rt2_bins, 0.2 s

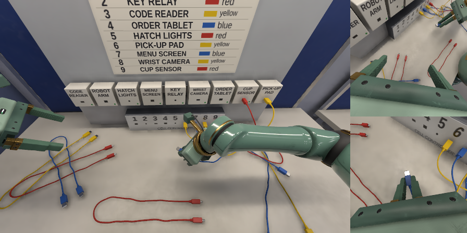R 418 -48 86, 35 37 -86, 74 -67 2, 14. L 425 316 215, 29 -57 -77, -89 -45 0, 110. Base. Head -3 44. Camera 170 -4 503, 72 -4 -70, -5 -100 0

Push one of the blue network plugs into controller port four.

0 144 139 126 128 129 97 255 128 128 128 128 128 128 0 128 128 128 128 128
